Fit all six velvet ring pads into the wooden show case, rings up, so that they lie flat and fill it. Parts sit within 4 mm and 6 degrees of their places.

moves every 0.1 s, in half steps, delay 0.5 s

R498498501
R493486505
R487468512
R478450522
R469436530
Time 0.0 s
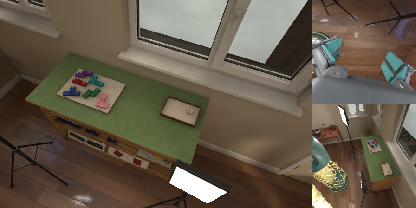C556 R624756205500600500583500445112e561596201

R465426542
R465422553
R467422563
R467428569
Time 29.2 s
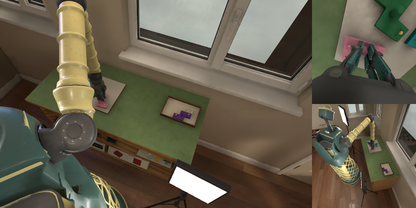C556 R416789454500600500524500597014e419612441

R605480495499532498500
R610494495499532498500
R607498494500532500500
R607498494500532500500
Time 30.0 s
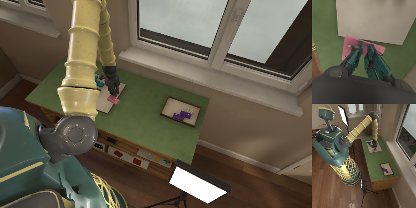C556 R444771452500600500552500585014e441595434

R607500494502532499500e574504481
R607502492502532499500
R605500493499532498500
R606500490499532498500
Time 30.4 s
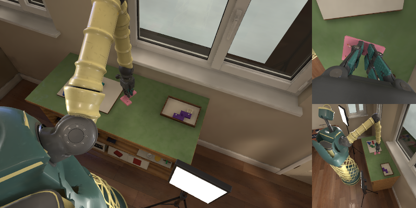C556 R468771451500600500572501570014e461595433

R604498491500532500500
R604498491500532500500
R605496493501532497500
R605496495501532497500
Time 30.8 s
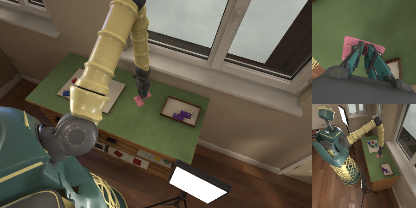C556 R492772450499600500587501550014e478596428

R605496495499534498500
R605496495499534498500
R604496495500532500500
R604498495502532499500
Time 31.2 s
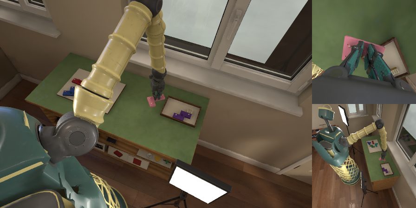C556 R515772448499600500596501527014e493598423

R608500496501532497500
R609502493499532498500e531536496
R606508490500532500500e533544497
R591520490502528499500e537550496
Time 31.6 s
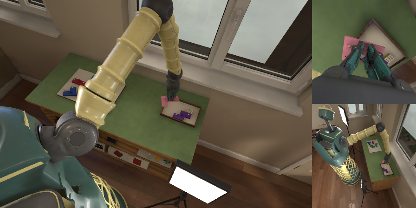C556 R539771448500600500600500502014e503601419

R570536492501522497500e538560498
R543544494501514497500
R513542495501506497500
R494530496
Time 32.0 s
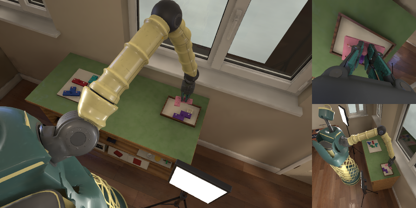C556 R563772447499600499597501477014e512608416

R487514494
R484502491
R482494492
hold
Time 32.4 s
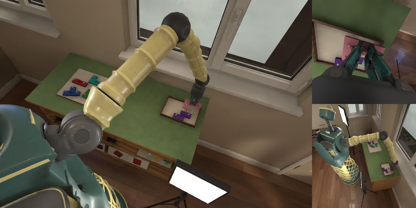C556 R578782446499600500593501463014e519618415

R479488496
hold
hold
hold
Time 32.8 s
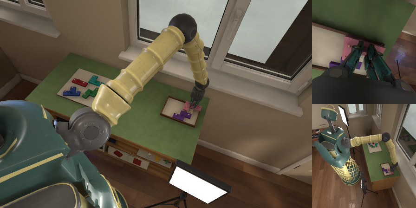C556 R579787446499600500593500463014e519618415

hold
hold
R478500455495502504500
R476504451495502504500
